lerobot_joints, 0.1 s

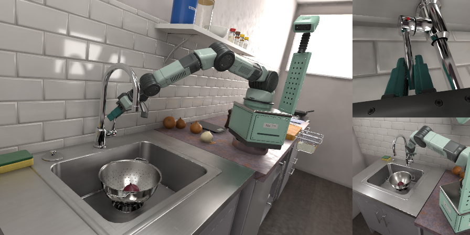R joints -30 74 -28 58 -7 19 57, 747 124 295, 64 -18 -74, 34 94 6, 16. Camera 624 1048 547, -16 -96 -23, -98 13 16
{"j1.pos": -30.3, "j2.pos": 73.8, "j3.pos": -27.5, "j4.pos": 57.8, "j5.pos": -7.3, "j6.pos": 18.5, "j7.pos": 57.4, "grip.pos": 17}

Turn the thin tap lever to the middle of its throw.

{"j1.pos": -35.0, "j2.pos": 75.6, "j3.pos": -34.1, "j4.pos": 59.9, "j5.pos": -7.5, "j6.pos": 16.3, "j7.pos": 62.1, "grip.pos": 10}
